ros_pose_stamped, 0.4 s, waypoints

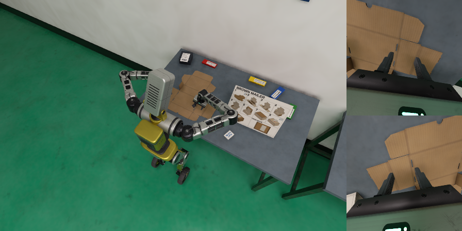R 400 -112 93, 1 17 -99, -1 99 17, 56. L 399 196 93, 1 -17 -99, -1 99 -17, 56. Base. Camera -351 -491 1459, 37 33 -87, 54 -84 -9
right_pose: {position: {x: 0.3997, y: -0.1124, z: 0.0926}, orientation: {x: -0.003, y: 0.996, z: 0.086, w: 0.003}}
right_gripper: {position: 0.0555}
left_pose: {position: {x: 0.3988, y: 0.1957, z: 0.0926}, orientation: {x: -0.006, y: 0.996, z: -0.085, w: 0.003}}
left_gripper: {position: 0.0558}
base: {forward: 0.0000, left: 0.0000, turn_left: 0.000}

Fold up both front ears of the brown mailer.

right_pose: {position: {x: 0.3375, y: -0.1231, z: 0.0647}, orientation: {x: -0.007, y: 0.999, z: 0.040, w: 0.000}}
left_pose: {position: {x: 0.3352, y: 0.2053, z: 0.0635}, orientation: {x: -0.007, y: 0.999, z: -0.038, w: -0.001}}
base: {forward: -0.0001, left: 0.0000, turn_left: 0.000}
